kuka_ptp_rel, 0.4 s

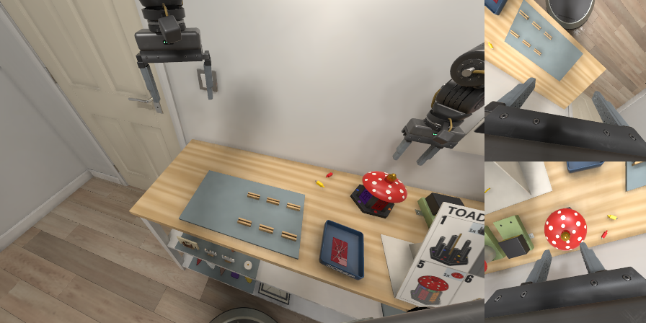R joints 132 61 -137 82 -84 20 134, 476 -585 241, 0 0 -100, 49 87 0, 55. L joints 138 -5 -125 63 -85 59 145, 549 71 452, 0 0 -100, 0 100 0, 110. Torso joints 731. Base. Camera 131 -11 630, 71 -9 -70, -13 -99 0

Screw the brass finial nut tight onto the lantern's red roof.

END
